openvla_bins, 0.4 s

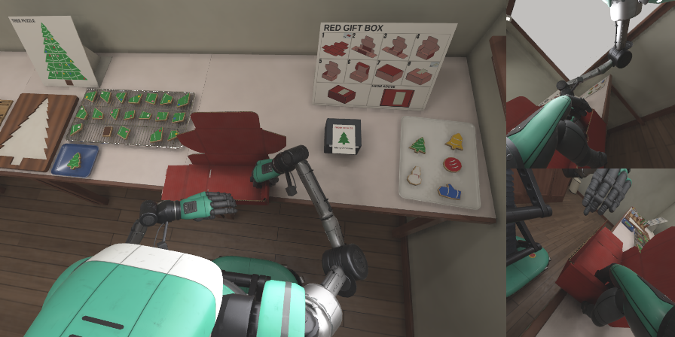R 48 57 991, 14 39 91, -99 7 12, 20, tips 17 32 123, 21 68 125, 4 67 124, -12 65 121, -27 67 109. L -99 143 881, 60 19 78, -78 35 52, 80, tips 15 0 124, 21 -94 125, 4 -94 125, -12 -95 122, -28 -96 107. Base. Camera 1764, -12 -37 -92

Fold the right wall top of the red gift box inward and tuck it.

128 128 128 128 128 128 14 128 128 128 128 128 128 128 128 128 128 128 128 128 128 128 113 93 131 123 90 159 212 128 128 128 128 128 128 128 128 128 128 128 128 128 128 128 128 128 128
